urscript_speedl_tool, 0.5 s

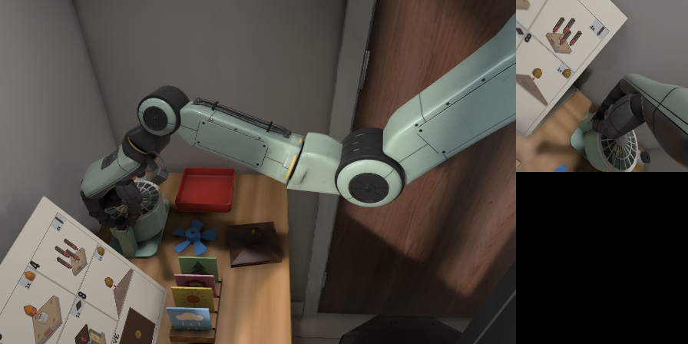R -275 561 510, 0 100 1, -99 0 -12, 7, tips 20 38 148, 21 74 151, 8 54 78, -13 51 69. Base. Camera 1426, 0 65 76, 100 0 0

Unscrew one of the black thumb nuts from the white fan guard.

speedl(in_tool([0.000, 0.002, 0.001, 0.01, 0.00, -0.92]), a=5)
rq_move(255)
set_thumb([0.000, 0.000, 0.000])
set_index([0.000, 0.000, 0.000])
set_middle([0.000, 0.000, 0.000])
set_ring([0.000, 0.000, 0.000])
set_base([0.000, 0.000, 0.000])
